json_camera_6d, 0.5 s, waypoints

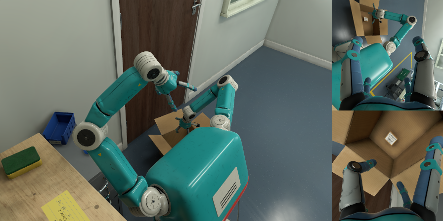R 117 137 1648, -14 58 80, -87 31 -37, 67, tips 0 -40 123, 96 0 109, 0 40 123, -96 0 108. L 38 -74 887, 44 28 86, 7 -96 27, 126, tips 0 73 123, 73 0 123, 0 -73 123, -73 0 123. Camera 1545, 7 -74 -66
{"right": {"position": [0.117, 0.137, 1.648], "rotation": [0.464, 0.753, -0.467, -0.875, 0.307, -0.374], "gripper": 0.067, "thumb": [0.000, -0.040, 0.123], "index": [0.096, 0.000, 0.109], "middle": [0.000, 0.040, 0.123], "ring": [-0.096, 0.000, 0.108]}, "left": {"position": [0.038, -0.074, 0.887], "rotation": [-0.897, 0.059, 0.438, 0.070, -0.960, 0.273], "gripper": 0.126, "thumb": [0.000, 0.073, 0.123], "index": [0.073, 0.000, 0.123], "middle": [0.000, -0.073, 0.123], "ring": [-0.073, 0.000, 0.123]}}

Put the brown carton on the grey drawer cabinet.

{"right": {"position": [0.138, 0.240, 1.780], "rotation": [0.518, 0.746, -0.418, -0.844, 0.367, -0.390], "gripper": 0.067, "thumb": [0.000, -0.040, 0.123], "index": [0.096, 0.000, 0.109], "middle": [0.000, 0.041, 0.123], "ring": [-0.097, 0.000, 0.107]}, "left": {"position": [0.038, -0.074, 0.887], "rotation": [-0.897, 0.059, 0.438, 0.071, -0.959, 0.273], "gripper": 0.126, "thumb": [0.000, 0.073, 0.123], "index": [0.073, 0.000, 0.123], "middle": [0.000, -0.073, 0.123], "ring": [-0.073, 0.000, 0.123]}}
